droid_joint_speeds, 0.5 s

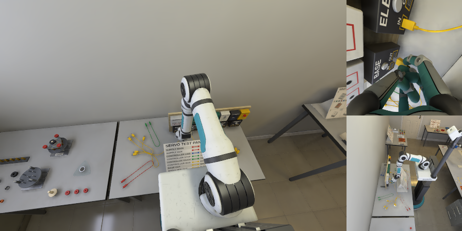R joints -6 65 116 8 -28 -145, 544 31 888, 46 -3 -89, -70 61 -38, 20, tips 0 32 89, 12 -7 145, -1 -9 125, -10 9 145, 17 5 104. Torso joints 938. Base. Camera 17 177 1876, 59 -9 -80, -14 -99 0

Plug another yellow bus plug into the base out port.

[0.00, 0.03, -0.02, 0.00, 0.00, 0.00, 0.88, 0.000, 0.000, 0.000, 0.000, 0.000, 0.000, 0.000, 0.000, 0.000, 0.000, 0.000, 0.000, 0.000, 0.000, 0.000, 0.000, 0.000, 0.000, 0.000]
